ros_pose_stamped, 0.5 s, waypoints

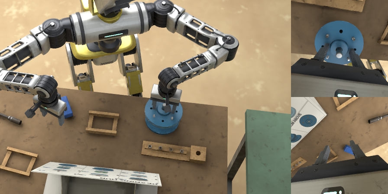R 362 -294 962, 0 0 -100, -72 -70 0, 65. L 389 134 894, 1 0 -100, -49 -87 0, 66. Base. Camera 1249 -287 2466, -50 20 -84, 28 96 6
right_pose: {position: {x: 0.3618, y: -0.2938, z: 0.9616}, orientation: {x: 0.922, y: -0.388, z: -0.001, w: 0.001}}
right_gripper: {position: 0.0648}
left_pose: {position: {x: 0.3892, y: 0.1338, z: 0.8937}, orientation: {x: -0.967, y: 0.256, z: -0.003, w: 0.002}}
left_gripper: {position: 0.0661}
base: {forward: 0.0000, left: 0.0000, turn_left: 0.000}

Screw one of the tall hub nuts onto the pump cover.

right_pose: {position: {x: 0.3620, y: -0.2940, z: 0.9611}, orientation: {x: 0.922, y: -0.388, z: -0.001, w: 0.001}}
left_pose: {position: {x: 0.3894, y: 0.1351, z: 0.9071}, orientation: {x: -0.967, y: 0.256, z: -0.002, w: 0.002}}
base: {forward: -0.0002, left: 0.0001, turn_left: 0.000}
